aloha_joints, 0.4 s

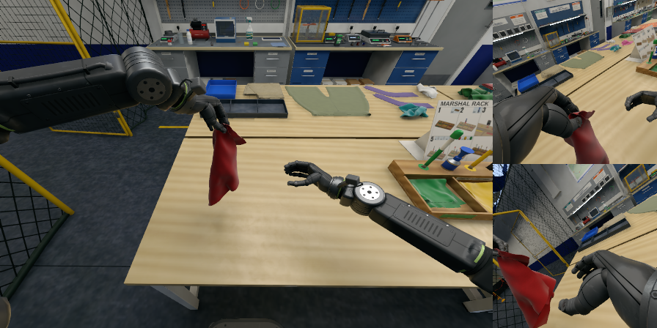R joints 25 63 -45 113 136 -12 7, 493 -130 230, 0 98 -17, 100 0 0, 48, tips 13 9 104, 18 70 105, 3 70 105, -11 70 102, -23 72 92. L joints 112 46 -98 109 91 -51 61, 522 58 372, -11 -41 -91, -97 26 0, 0, tips 14 -40 101, 18 -50 105, 3 -46 104, -11 -43 102, -23 -45 92. Torso joints 764. Base. Head 0 45. Camera 135 -1 637, 71 0 -71, 0 -100 0
[1.949, 0.804, -1.709, 1.906, 1.586, -0.898, 1.068, 0.00, 0.014, -0.040, 0.101, 0.018, -0.050, 0.105, 0.003, -0.046, 0.104, -0.011, -0.043, 0.102, -0.023, -0.045, 0.092, 0.445, 1.093, -0.793, 1.970, 2.380, -0.213, 0.117, 0.59, 0.013, 0.009, 0.104, 0.018, 0.070, 0.105, 0.003, 0.070, 0.105, -0.011, 0.070, 0.102, -0.023, 0.072, 0.092, 0.764, 0.000, 0.000, 0.000, -0.001, 0.786]

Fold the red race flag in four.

[1.949, 0.804, -1.709, 1.905, 1.586, -0.898, 1.067, 0.00, 0.015, -0.051, 0.096, 0.017, -0.038, 0.101, 0.004, -0.043, 0.103, -0.011, -0.043, 0.102, -0.023, -0.045, 0.092, 0.505, 0.965, -0.768, 1.931, 2.350, -0.246, 0.081, 0.43, 0.013, 0.016, 0.104, 0.018, 0.063, 0.105, 0.003, 0.063, 0.105, -0.011, 0.063, 0.102, -0.023, 0.066, 0.092, 0.764, 0.000, 0.000, 0.000, 0.000, 0.785]
